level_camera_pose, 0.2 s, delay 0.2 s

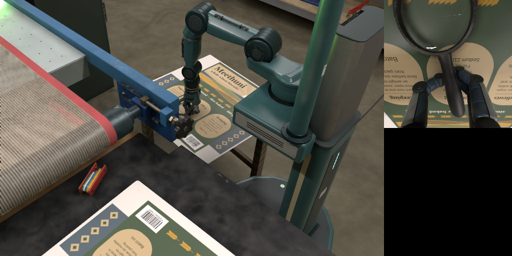R 8 1080 1228, 0 100 0, -67 0 74, 0, tips 0 1 114, 10 2 118, -10 2 118. Camera 1701, 1 69 72, 100 -1 0
R502770557500600500433500574000t500500500i500500500m500500500

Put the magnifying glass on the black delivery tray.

R502767557500600500433500574000t500512495i500488496m500488495
